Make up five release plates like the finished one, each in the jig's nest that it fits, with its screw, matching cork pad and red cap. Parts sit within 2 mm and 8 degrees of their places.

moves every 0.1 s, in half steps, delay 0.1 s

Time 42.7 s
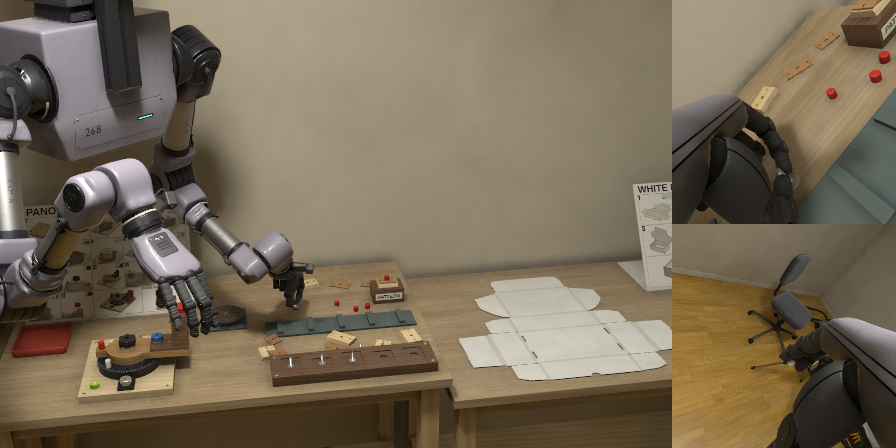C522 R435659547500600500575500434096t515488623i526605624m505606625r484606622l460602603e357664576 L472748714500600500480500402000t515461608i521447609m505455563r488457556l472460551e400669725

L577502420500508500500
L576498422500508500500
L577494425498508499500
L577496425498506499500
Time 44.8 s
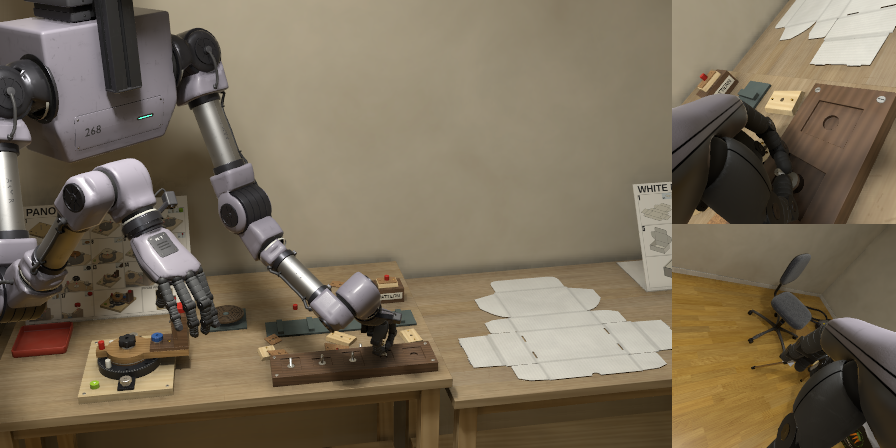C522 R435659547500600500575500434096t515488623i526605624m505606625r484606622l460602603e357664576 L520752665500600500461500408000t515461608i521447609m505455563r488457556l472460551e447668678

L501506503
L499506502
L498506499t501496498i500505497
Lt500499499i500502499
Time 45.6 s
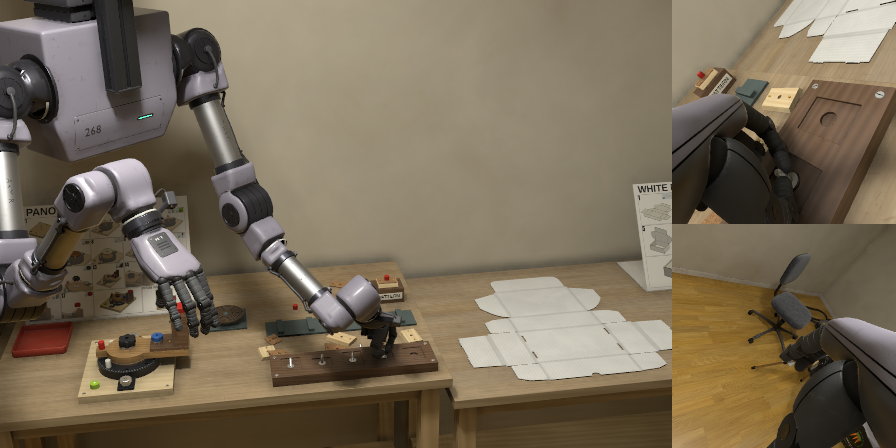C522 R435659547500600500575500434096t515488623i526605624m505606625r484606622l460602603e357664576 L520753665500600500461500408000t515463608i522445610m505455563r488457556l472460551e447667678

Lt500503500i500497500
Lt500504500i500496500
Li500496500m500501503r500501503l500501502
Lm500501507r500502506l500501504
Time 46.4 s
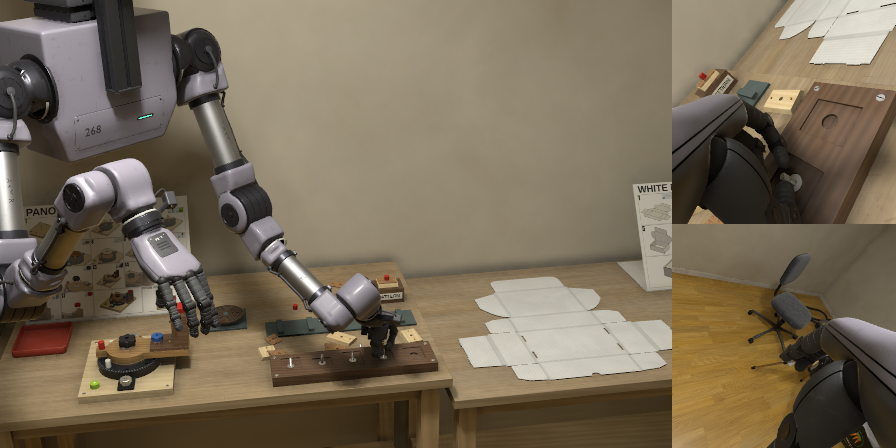C522 R435659547500600500575500434096t515488623i526605624m505606625r484606622l460602603e357664576 L520751666500600500462500408004t515467608i522440610m505457571r489460564l473462557e446668679

L499472502500502500500m500500502l500501502
L494480506500516500500r500500501
L490494513500532500500
L479502522500544500500
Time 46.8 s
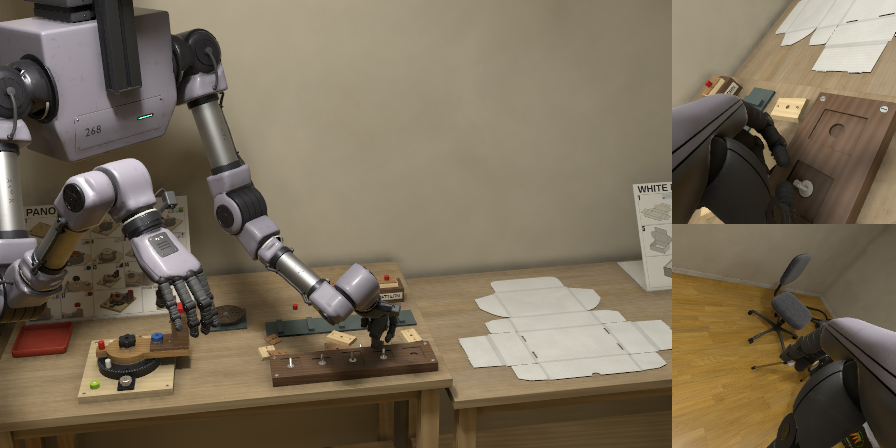C522 R435659547500600500575500434096t515488623i526605624m505606625r484606622l460602603e357664576 L519746666500600499454499411004t515467608i522440610m505457574r489460566l473463559e440671684

L474502531501552498500
L466502540501556498500
L463502545500558500500
L467508538500554500500
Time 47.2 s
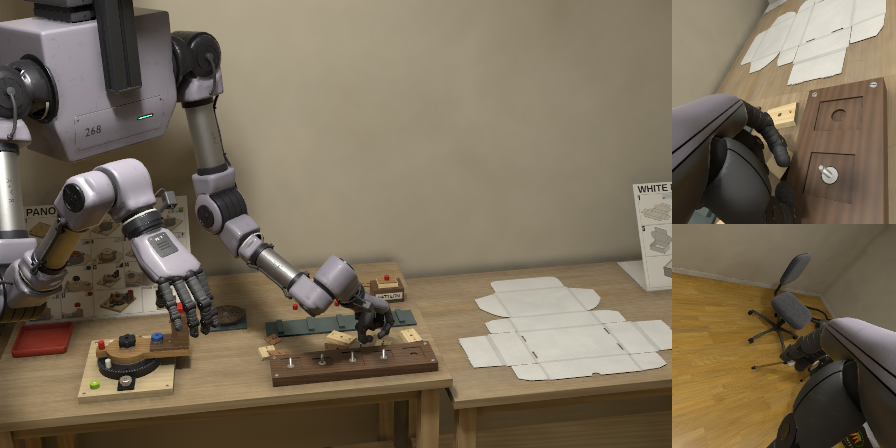C522 R435659547500600500575500434096t515488623i526605624m505606625r484606622l460602603e357664576 L513747673500600500424500435004t515467608i522440610m505457574r489460566l473463559e426674700

L475516529498552499500
L482520517498542499500
L488516512500532500500
L494510506500520500500
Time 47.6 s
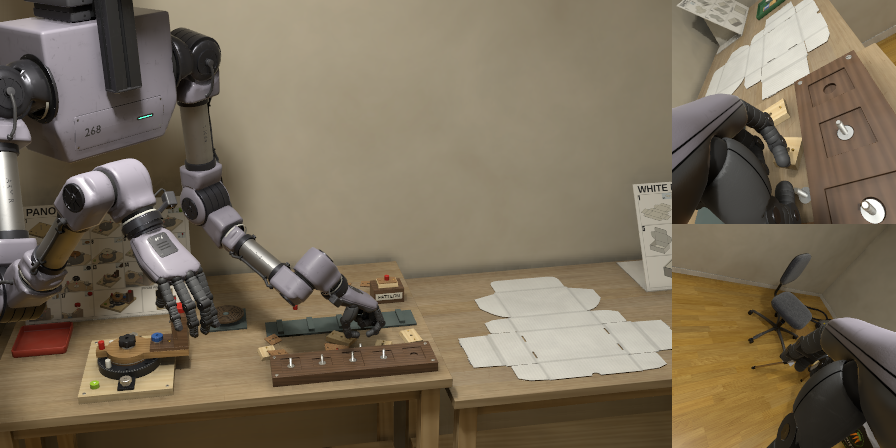C522 R435659547500600500575500434096t515488623i526605624m505606625r484606622l460602603e357664576 L508750679500600500407500464004t515467608i522440610m505457574r489460566l473463559e419674710

L499504502
hold
hold
L500512500
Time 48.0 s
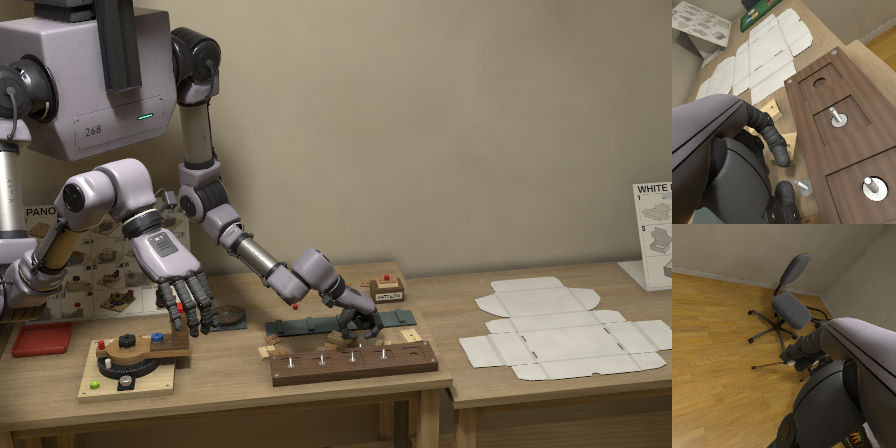C522 R435659547500600500575500434096t515488623i526605624m505606625r484606622l460602603e357664576 L508751679500600500405500470004t515467608i522440610m505457574r489460566l473463559e418674711

L502524501
L503528499
L503524499t501498500i500502500
L500518500t501495500i500505500
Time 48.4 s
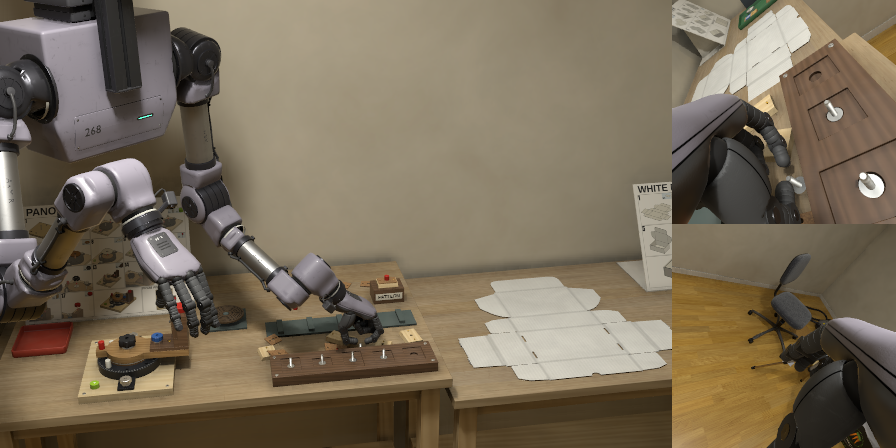C522 R435659547500600500575500434096t515488623i526605624m505606625r484606622l460602603e357664576 L508755679500600500405500470004t515467608i522440610m505457574r489460566l473463559e420674710

L500512500
Li500505500
Lt500497500i500505500
Lt500502500i500503500
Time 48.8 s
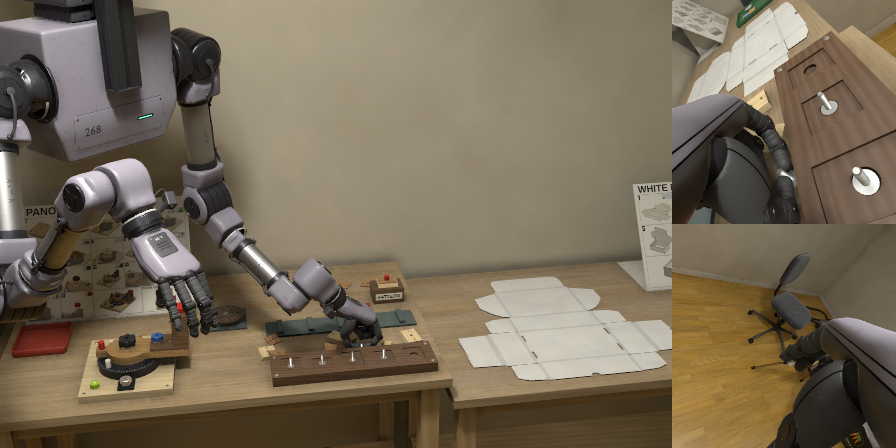C522 R435659547500600500575500434096t515488623i526605624m505606625r484606622l460602603e357664576 L508757679500600500405500470000t516463608i522445610m505457574r489460566l473463559e421674709

Lt500499499i500502498
Lt501496497i500503496m500500497r500500497l500500498
Lt501493496i500504496
L500494500t501494497m500500497r500500497l500500497
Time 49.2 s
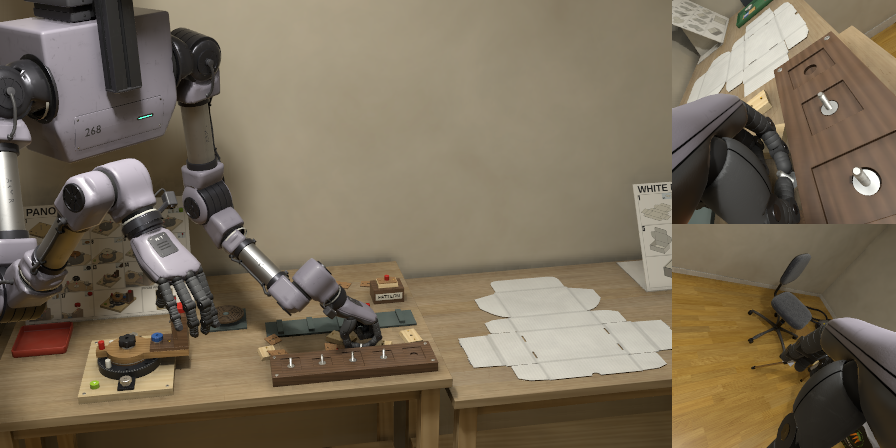C522 R435659547500600500575500434096t515488623i526605624m505606625r484606622l460602603e357664576 L508757679500600500405500470000t516463607i521447608m505457572r489460564l473463558e421674709

L500484500i500505498m500500497r500500497
L498468499m500500497r500500497l500500498
L501458498m500500497r500500497l500500498
L512462496m500500497r500499497l500500498
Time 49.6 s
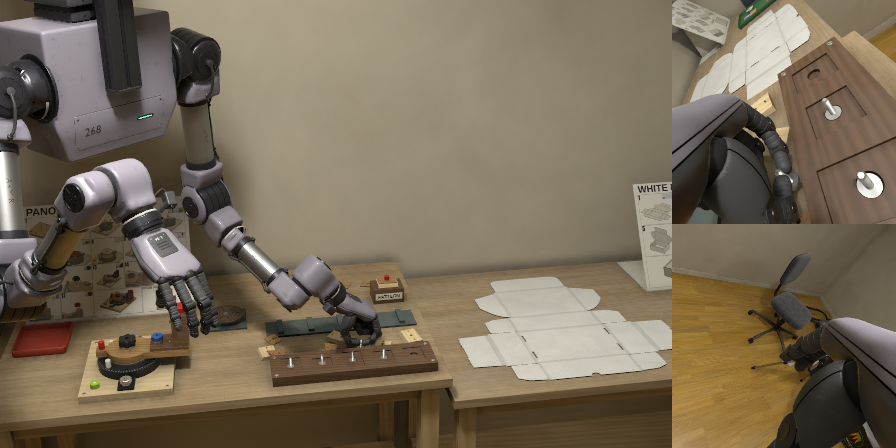C522 R435659547500600500575500434096t515488623i526605624m505606625r484606622l460602603e357664576 L508753679500600500405500470000t515462607i521447609m505457568r489460561l473463556e419674711

L528470489
L550482479t501494498m500500497r500499498l500499498
L568494474
L584498470i500506497m500499498r500499498l500499498
